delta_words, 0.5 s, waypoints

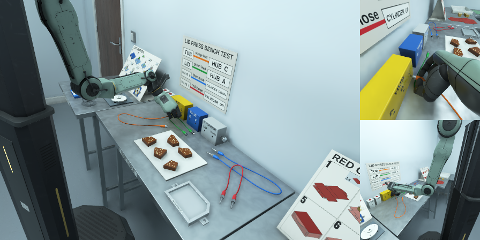R 29 610 1146, 37 86 36, 53 12 -84, 0, tips 23 41 128, 25 68 131, 8 54 76, -13 52 68. Base. Camera 641, 4 49 87, 100 -8 0

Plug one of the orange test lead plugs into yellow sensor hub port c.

R right 3 up 1 away 2 cw 1 close 1t501506498i501494498m500500499r500499500 B500500500
